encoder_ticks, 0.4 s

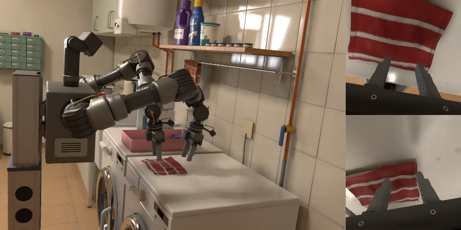R joints 114 5 -121 77 -71 41 -22, 549 -97 924, -21 2 -98, 3 -100 -3, 46. L joints 123 -11 -112 107 -59 16 29, 424 -51 920, 15 2 -99, 3 -100 -2, 46. Torso joints 636. Base. Camera -46 -1429 1375, 35 92 -18, 94 -34 8
3341,2103,676,2928,1245,2511,1802,46,3451,1919,775,3265,1381,2231,2380,46,636,0,0,2048

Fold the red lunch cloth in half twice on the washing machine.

3334,2116,678,2939,1248,2507,1804,46,3379,1910,846,3215,1271,2206,2341,46,635,0,0,2048
